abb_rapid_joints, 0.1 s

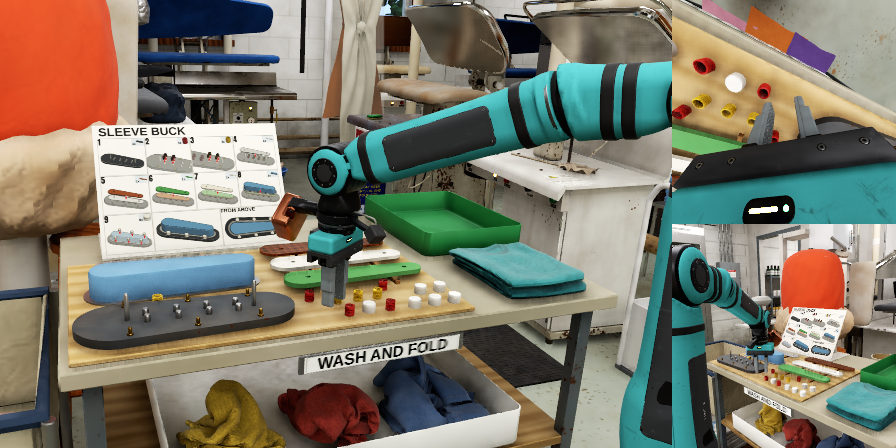R joints -4 -5 116 0 68 -4, 587 35 50, 0 0 -100, -13 99 0, 29. Base. Camera -37 863 490, 58 -76 -29, -79 -61 4
MoveAbsJ [-3.8,-4.6,116.3,0.0,68.0,-3.9], vmax, fine, tool0;
g_MoveTo 29.3;
Set_base [0.0,0.0,0.0];

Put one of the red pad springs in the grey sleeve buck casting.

MoveAbsJ [-1.3,-6.0,117.7,0.0,68.1,-16.1], vmax, fine, tool0;
